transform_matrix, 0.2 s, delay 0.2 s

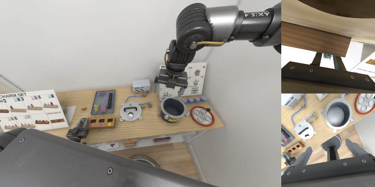R 456 -33 1134, 0 0 -100, 0 -100 0, 110. L 300 492 838, 94 29 -17, -30 95 0, 34. Base. Camera 125 20 1492, 62 16 -77, 25 -97 0
right matrix: 1.000 0.000 -0.001 0.456 0.000 -1.000 -0.001 -0.033 -0.001 0.001 -1.000 1.134; gripper: 0.110
left matrix: -0.165 -0.298 0.940 0.300 -0.047 0.955 0.294 0.492 -0.985 0.004 -0.172 0.838; gripper: 0.034
base: 0.000 0.000 0.000

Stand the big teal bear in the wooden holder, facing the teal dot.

right matrix: 1.000 0.000 0.002 0.456 0.000 -1.000 0.000 -0.034 0.002 0.000 -1.000 1.134
left matrix: -0.166 -0.298 0.940 0.300 -0.047 0.955 0.294 0.492 -0.985 0.005 -0.173 0.838; gripper: 0.049
